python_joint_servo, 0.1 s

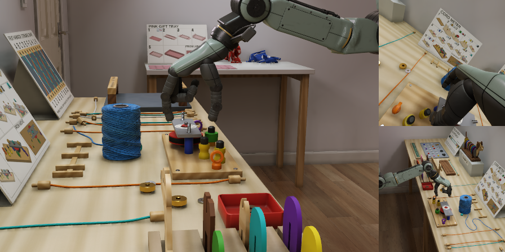R joints -20 6 101 -10 -71 16, 591 166 114, 0 0 -100, 100 6 -1, 48, tips 20 10 148, 20 102 149, 8 53 89, -13 49 79. Torso joints 771. Camera 514 1228 318, 7 -97 -21, -100 -8 1
arm.servo_j([-0.344, 0.097, 1.759, -0.179, -1.239, 0.283])
arm.gripper.move(0.048)
arm.move_thumb(0.020, 0.010, 0.148)
arm.move_index(0.020, 0.102, 0.149)
arm.move_middle(0.008, 0.053, 0.089)
arm.move_ring(-0.013, 0.049, 0.079)
torso.move(0.771)

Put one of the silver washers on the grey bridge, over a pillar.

arm.servo_j([-0.423, 0.110, 1.732, -0.247, -1.247, 0.411])
arm.gripper.move(0.035)
arm.move_thumb(0.021, 0.020, 0.132)
arm.move_index(0.021, 0.092, 0.134)
arm.move_middle(0.008, 0.053, 0.090)
